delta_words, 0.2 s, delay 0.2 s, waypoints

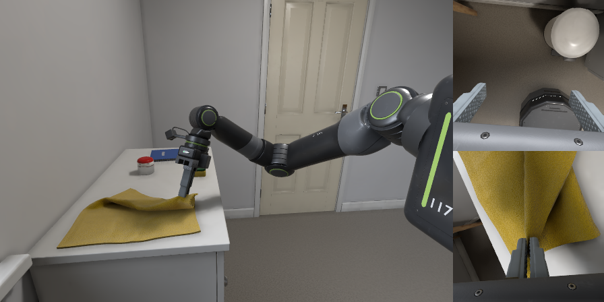R -113 304 589, -25 91 -33, 22 39 89, 4. L -124 434 -29, 0 100 0, -12 0 99, 110. Camera 1328, 0 30 95, 100 -1 0

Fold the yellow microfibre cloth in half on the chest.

R right 5 down 24 near 11 tipnear 1 cw 3 tipright 1 close 4 L right 0 tipaway 0
